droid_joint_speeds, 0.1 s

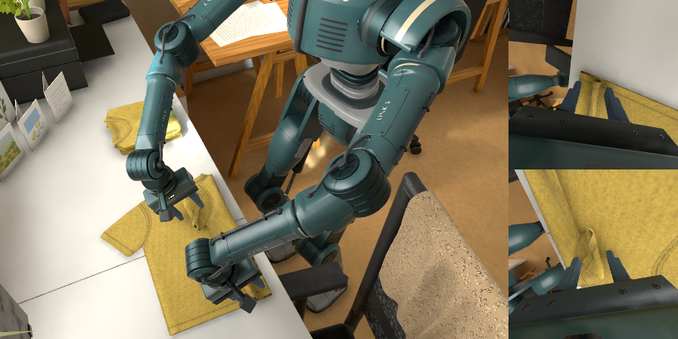R joints 65 2 -93 47 -88 82 -34, 458 -10 37, -36 7 -93, 91 -20 -37, 48. L joints 76 25 -117 56 107 -80 -73, 462 248 36, -42 9 -90, 88 -18 -43, 43. Torso joints 429. Base. Camera 725 610 931, -40 -53 -75, -81 59 1

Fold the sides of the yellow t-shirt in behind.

[0.05, 0.29, -0.23, 0.84, -0.46, -0.42, 0.66, 0.53, 0.13, 0.41, -0.06, 0.85, -0.49, 0.73, 0.53, 0.61, 0.000, 0.000, 0.000, 0.00]
